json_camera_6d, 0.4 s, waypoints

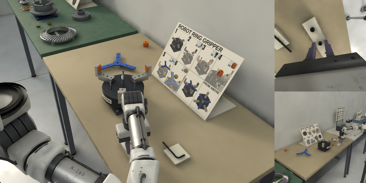R -14 210 976, 0 80 61, -95 18 -24, 28. Base. Camera 796, 1 -80 -61
{"arm": {"position": [-0.014, 0.210, 0.976], "rotation": [0.301, 0.577, -0.759, -0.954, 0.182, -0.239], "gripper": 0.028}, "base": [0.000, 0.000, 0.000]}

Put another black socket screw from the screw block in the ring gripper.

{"arm": {"position": [-0.014, 0.213, 0.979], "rotation": [0.301, 0.577, -0.759, -0.954, 0.183, -0.239], "gripper": 0.000}, "base": [0.000, 0.000, 0.000]}
